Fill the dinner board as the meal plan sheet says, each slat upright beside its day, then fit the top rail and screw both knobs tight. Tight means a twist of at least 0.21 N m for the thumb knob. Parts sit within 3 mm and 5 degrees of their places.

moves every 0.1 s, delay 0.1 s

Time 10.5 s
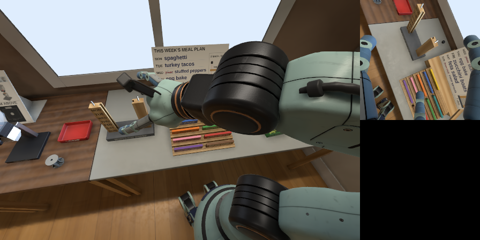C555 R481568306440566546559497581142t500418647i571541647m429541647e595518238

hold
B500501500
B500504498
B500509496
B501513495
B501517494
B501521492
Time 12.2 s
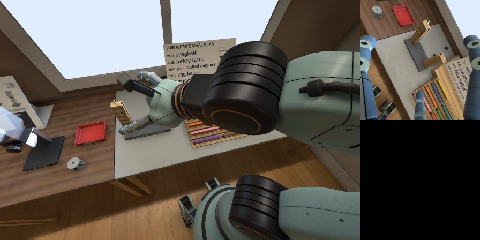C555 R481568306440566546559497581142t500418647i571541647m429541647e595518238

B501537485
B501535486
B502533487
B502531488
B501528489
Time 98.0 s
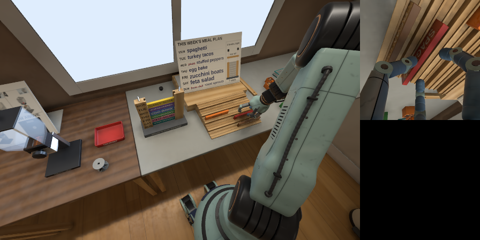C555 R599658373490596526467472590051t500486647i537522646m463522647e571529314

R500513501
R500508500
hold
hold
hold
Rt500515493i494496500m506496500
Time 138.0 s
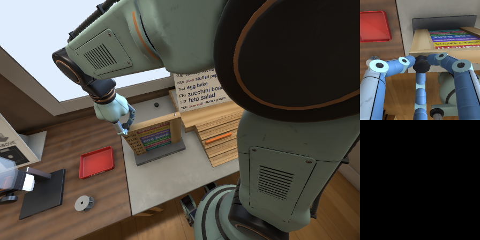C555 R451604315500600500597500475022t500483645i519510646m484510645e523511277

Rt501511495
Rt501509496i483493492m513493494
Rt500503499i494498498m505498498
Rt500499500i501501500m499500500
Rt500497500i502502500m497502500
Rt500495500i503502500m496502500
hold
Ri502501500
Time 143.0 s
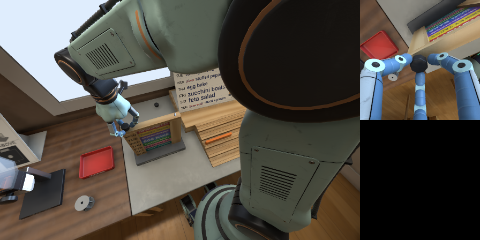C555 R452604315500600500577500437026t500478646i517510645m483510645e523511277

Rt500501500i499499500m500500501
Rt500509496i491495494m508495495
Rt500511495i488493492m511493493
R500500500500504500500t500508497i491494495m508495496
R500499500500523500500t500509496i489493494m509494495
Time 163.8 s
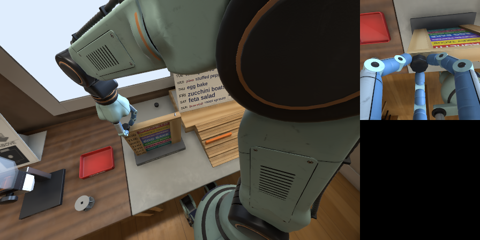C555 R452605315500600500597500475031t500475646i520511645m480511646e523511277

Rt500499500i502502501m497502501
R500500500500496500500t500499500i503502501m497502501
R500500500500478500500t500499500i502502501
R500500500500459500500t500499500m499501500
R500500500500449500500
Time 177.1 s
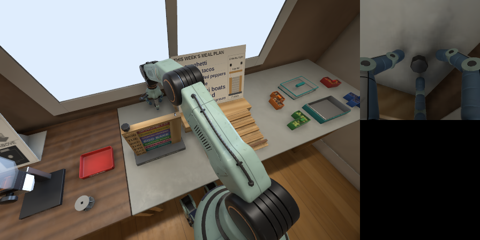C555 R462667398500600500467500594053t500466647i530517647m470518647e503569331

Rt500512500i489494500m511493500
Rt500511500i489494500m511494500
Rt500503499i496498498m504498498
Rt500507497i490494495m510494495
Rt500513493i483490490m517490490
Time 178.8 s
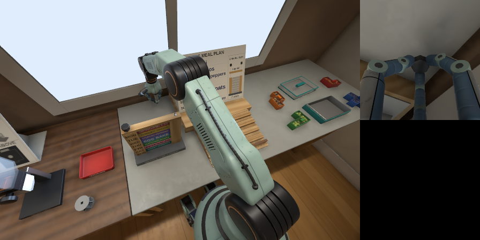C555 R464649394500600501454499589023t500481645i517510646m482510646e507553325

R511463479499482499500
R511463479499482499500
R511463478499481499500
R511463479500481500500
R511463479500481500500
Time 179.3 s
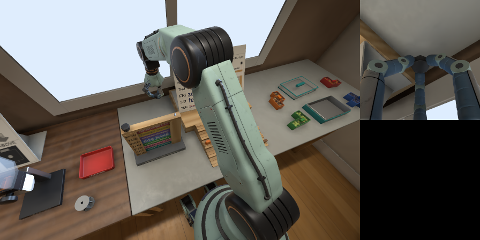C555 R470631383500600500428500570023t500481645i517510646m482510646e513535313

R512463479499481499500
R512463479499482499500
R511463480499482499500
R511464479499482499500
R511466479500482500500
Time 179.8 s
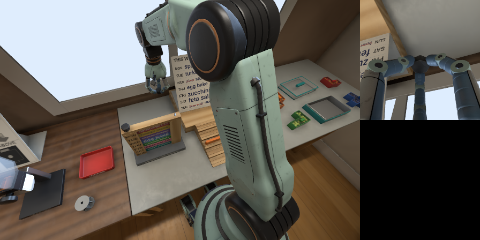C555 R476611372500600500409500541023t500481645i517510646m482510646e521521300

R511469480500481500500
R511473480499481499500
R510480481499482499500
R509484481499482500500
R509490482500481500500
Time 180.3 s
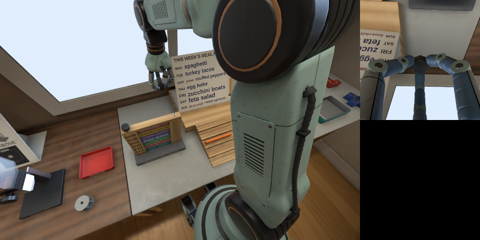C555 R482596361500600500400500507023t500481645i517510646m482510646e528513289

R510495483500481499500
R510499483499482499500
R509500483499482500500i481488489m519491490
R509501483500481500500
R509501483500482499500
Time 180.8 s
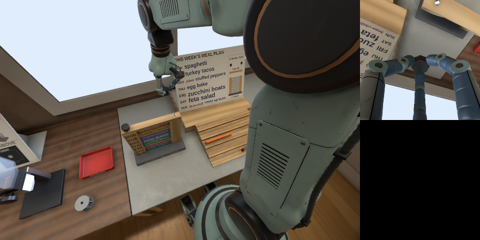C555 R488595351500600500405500468023t500481645i517510646m483510646e533509280

R509501483500482499500
R509501483500481500500
R509501483500482500500
R509501483500482500500
R509501482499481500500
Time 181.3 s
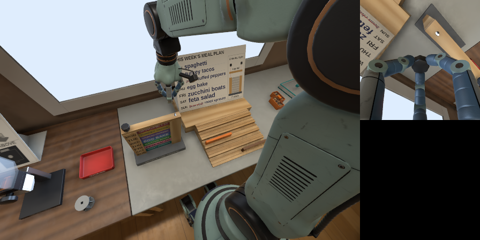C555 R492595342500600501420500440023t500481645i517510646m483510646e539506272

R509501483499482499500
R508501484500483499500
R507502486500484500500
R505508490500489500500
R503513495500495500500
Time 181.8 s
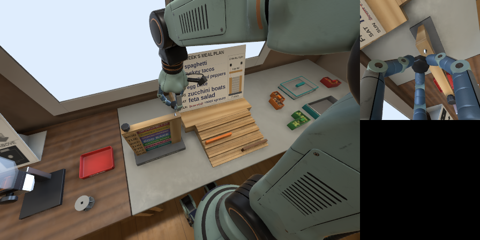C555 R497596334500600500443500418023t500481645i517509646m483510646e543505266

R501509499
hold
R500500500
hold
hold
R500503498
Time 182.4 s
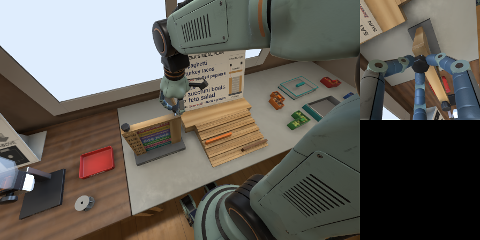C555 R497600333500600500445500417023t500481645i517509646m483510646e543505266

R500505496
R499505497
R498504499
R497503500
R497502501
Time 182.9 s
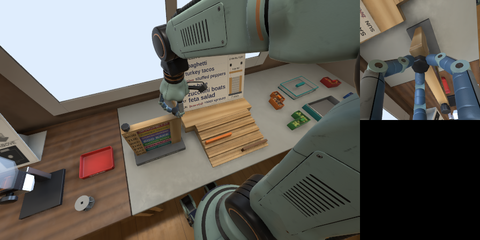C555 R496602332500600500445500417023t500481645i517509646m483510646e542505267

R499503500
R501504500
hold
hold
Rm517490490
hold
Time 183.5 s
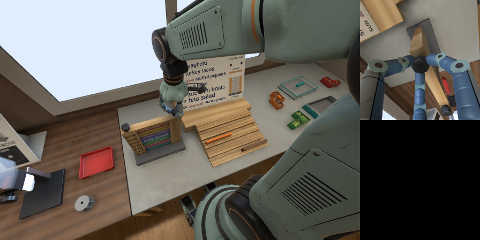C555 R496603332500600500445500417023t500481645i517509646m483510646e542505267

hold
R500501500
R500503500500503500500
R500503499500522500500
R501501499500542500500
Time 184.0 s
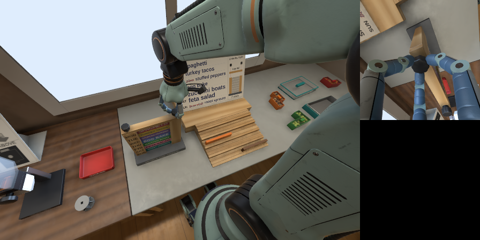C555 R496604332500600500434500425023t500481645i517509646m483509645e542505267

R501500498499552501500
R501500498499554501500m518491491
R501500498500554500500
R501500497500554500500
R501500497500554500500
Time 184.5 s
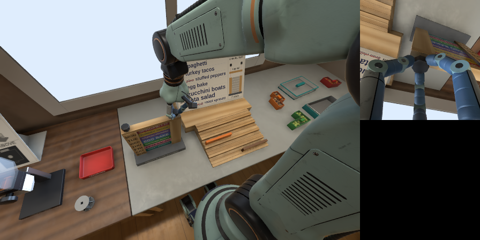C555 R496604332500600500400500505023t500481645i517510646m482510646e542505267

R501500497499554500500
R500500497499554501500
R500501497500554501500
R500500497500553500500
R499500497499554500500
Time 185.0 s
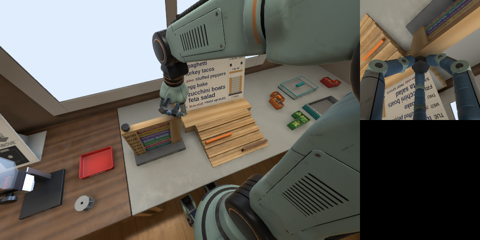C555 R496604331500600501451499587023t500482645i517510646m482510646e542505266

R499501497499554501500
R499500497499554501500
R498500497499555500500
R498500498500555500500
R498500498500553500500
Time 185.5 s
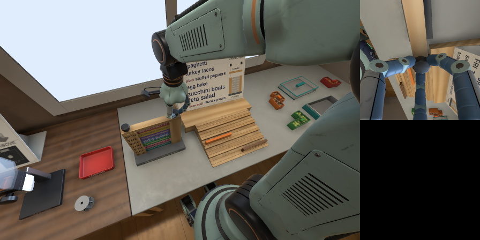C555 R496604331500600500557500582023t500483645i518511646m483511646e542505267

R498500498499553501500
R498500499499554501500
R499500499500554500500t501511495i479487488m517488490
R499500499500555500500
R499500500500554501500
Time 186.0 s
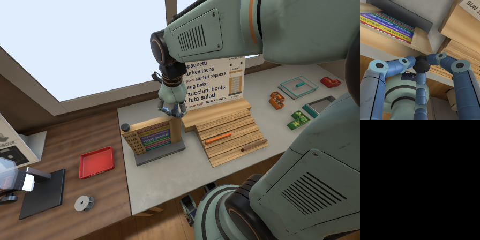C555 R496604331501600500600499506022t500483645i519510646m484511646e542505267

R499500500500554501500t501512494i477489487m515489491
R499500500499551501500
R499501500499532500500
R499500499500511500500
R499500499
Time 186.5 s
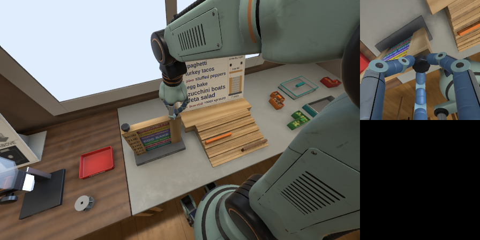C555 R495604332500600500575500434022t500482645i519509646m484510646e542505268

Rt501513494i477490488
Rt501510496i482493492m512492494
Rt500503499i494497498m504497499
Rt500499500i501500500m499501500
Rt500497500i502501500m497502500
Rt500495500i503502500m496502500
Rt500493500i503503499m495502500
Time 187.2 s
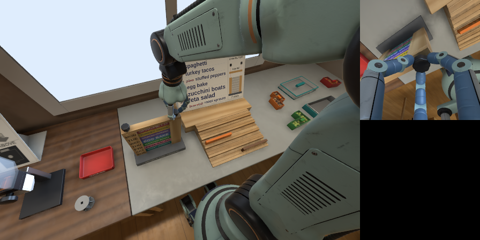C555 R495604332500600500575500434029t500478646i522511647m482512646e542505268

Ri503504499m496501500
Ri501502500
R500500500500497500500m498501500
R500500500500477500500
R500500500500456500500
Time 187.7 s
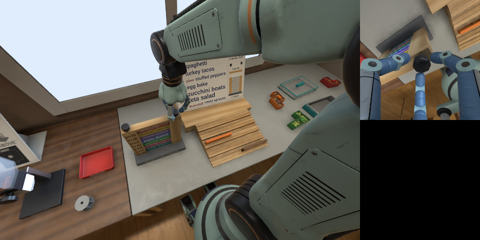C555 R495604332500600500584500445038t500473646i524514647m477514646e542505268

R501500500500447499500t500500501
R501500500500445499500
R500500500500444500500
R500500500500445500500
R501500500500445500500
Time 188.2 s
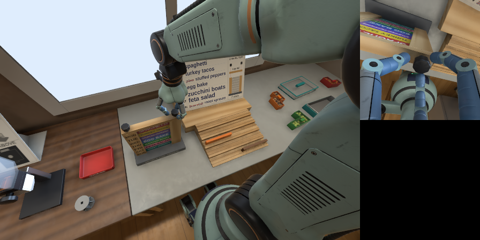C555 R495604332500600500594500533038t500473647i524514647m477514646e542505268

R501500500500444500500
R500499500500444500500
R500499499500445500500
R500500499500445500500
R501500500500444499500
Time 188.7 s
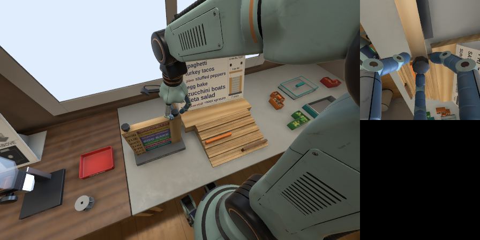C555 R496604331500600500519500598038t500473647i524513647m477514646e542505267

R501500500501444499500
R500500500500444500500
R500500500500444500500
R500500500500445500500
R500500500500446499500
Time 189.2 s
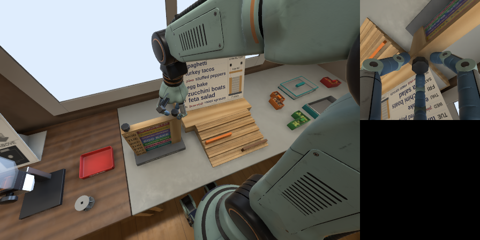C555 R496604331500600500424500565038t500473647i524513647m477514646e542505267

R500500500500445499500
R500500500500445500500
R500500500500445500500
R500500500501444500500
R500500500501445500500
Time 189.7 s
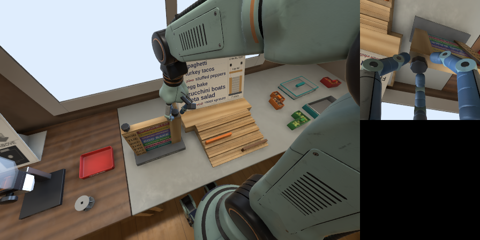C555 R496604331500600500409500458038t500473647i524513647m477514646e542505267

R500500500500444499500
R500500500500445499500
R499500500500444500500
R500500500500445500500
R500500500501445500500
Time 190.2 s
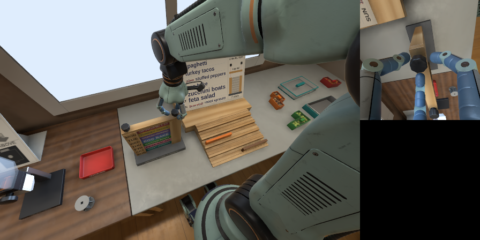C555 R496604331500600499491499400038t500473647i524513647m477514646e542505267

R500500500501449500500
R500500500500468500500
hold
R500500500500498500500
hold
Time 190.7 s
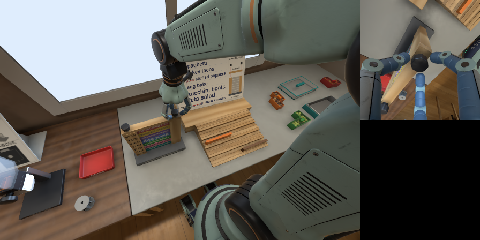C555 R496604331500600500540500408038t500473647i524513647m477514646e542505267

hold
Rt500507500i495497500m504497501
Rt500512500i490494500m509494501
Rt500506499i490495500m509494500
Rt500500499i498499500m505497500
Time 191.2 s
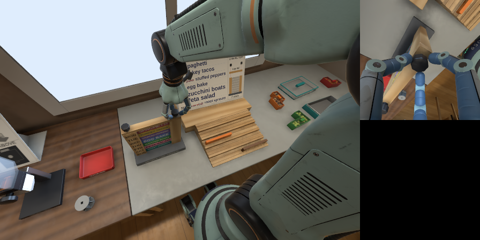C555 R496604331500600500540500408027t500479648i519511647m482510647e542505267

Rt500507497i495496497m504498498
Rt500514495i488493493m510495494
R500500500500504500500t500517494i484491491m513493492
R500500499500522500500t500516493i484490491m514492492
R500500499500541500500t500517493i482488490m515490491
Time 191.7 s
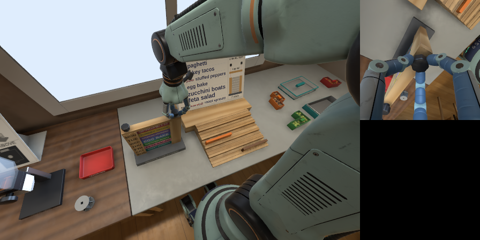C555 R496604331500600500527500404023t500480647i518510647m485510646e542505267

R501500499500550500500t500518492i480487489m516488490
R501500499499552500500t500519491i479487488m517488489
R501500499499552500500i480487488
R501500499500552500500
R501499498500552501500
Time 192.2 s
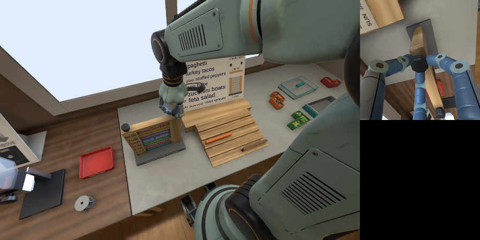C555 R496604332500600500437501422022t500480647i517510646m485509646e542505267

R501499498499553501500
R500500498499552500500
R500500499499552500500
R500500498500552501500i482486488m518488489
R500500498500553501500
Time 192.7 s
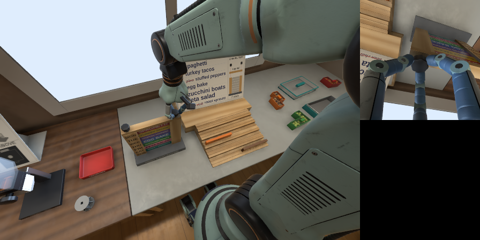C555 R496604332500600500400500509022t500480647i516510646m485509646e542505267

R500500498499552501500
R500500498499552500500
R499500498500553500500
R499500498500553501500
R499500497500553501500
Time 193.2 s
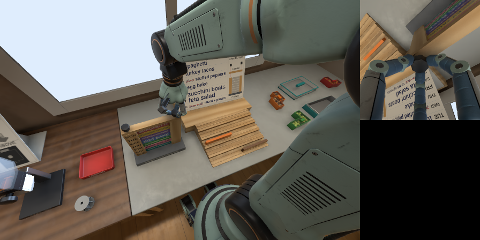C555 R496604332500600500451500587022t500481647i516511646m484510646e542505267

R499500497500553501500i482484488m518486488
R499499498500552501500
R499499498499553501500
R498500498499552501500
R498500498500552500500
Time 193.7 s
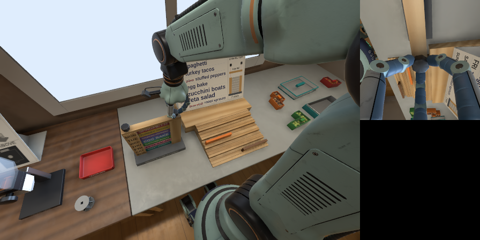C555 R496604332500600500545500590022t500481647i517511647m485510646e542505267

R498499498500553500500
R498499498500553501500
R499500499500552501500i482482487
R499500499500553500500
R499499499500553500500
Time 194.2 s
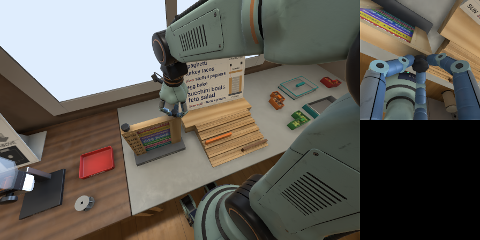C555 R496604331500600500600500503022t500481647i518510647m486510646e542505267

R499499499500552500500i480484487m516485489
R499500500500552501500
R499500500500549501500
R499499500500530500500i480485487m514485490
hold
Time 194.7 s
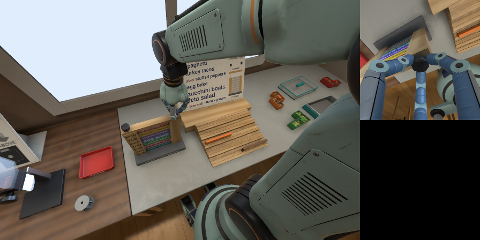C555 R496604331500600500575500434022t500480647i518509647m486510646e542505267

R500500500500502500500t500516492i482487489m511487492
Rt500515494i484488491m509488494
Rt500514494i485489492m508489494
Rt500511496i489492494m507492496
Rt500504498i496497498m503497498
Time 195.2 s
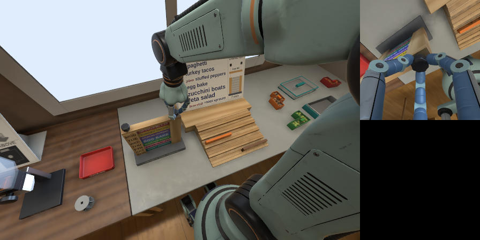C555 R496604331500600500574500433024t500479647i519510647m485510646e542505267

Rt500499500i501500500m500501500
Rt500497500i503501500m498501500
Rt500495500i504502500m496502500
R500500500t500493499i506504500m492503500
Rt500496499i503503500
hold
R500500500500496500500i499500500
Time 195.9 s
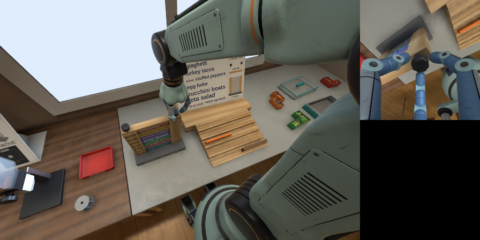C555 R496604331500600500574500433039t500472647i524514647m478514646e542505267

R500500500500478500500
R500500500500459500500
R500500500500450499500
R500500500500449499500
R500500500500448500500
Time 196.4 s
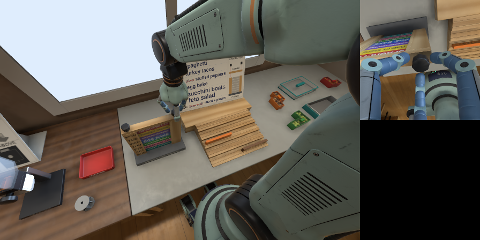C555 R496604331500600500600500497039t500472647i524514647m476514646e542505267

R500500500500448500500
R500500500500448500500
R500500500500448500500
R500500500500449500500
R500500500500449500500
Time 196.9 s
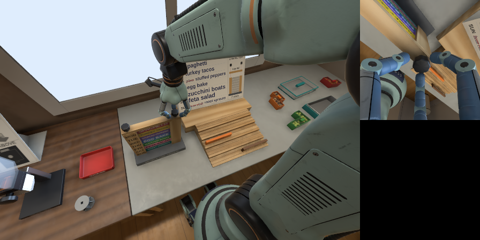C555 R496604331500600500566500576039t500472647i523514647m476514646e542505267

R500500500500448499500
R500500500501449499500
R500500500500448500500
R500500500500448500500
R500500500500449500500
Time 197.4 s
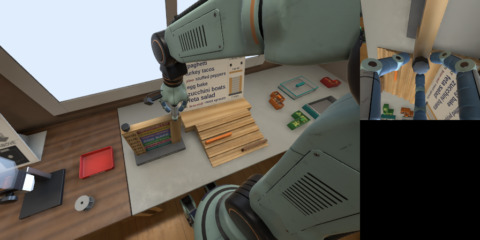C555 R496604331500600500465500594039t500472647i523514647m476514646e542505267

R500500500500448499500
R500500500500448499500
R500500500500449500500
R500500500500448500500
R500500500500448500500
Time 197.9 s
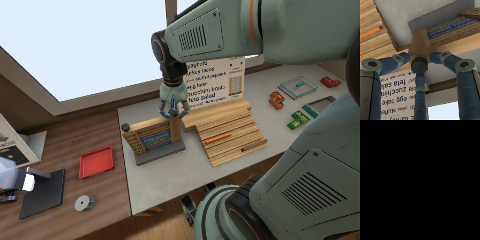C555 R496604331500600500406500533039t500472647i523514647m476514646e542505267

R500500500500448499500
R500500500501448499500
R500500500500449500500
R500500500500449500500
R500500500500448500500
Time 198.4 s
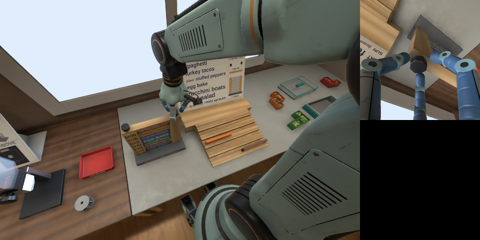C555 R496604331500600500426500433039t500472647i523514647m476514646e542505267

R500500500500448500500
R500500500501448500500
R500500500501448500500
R500500500500448499500
R500500500500452499500
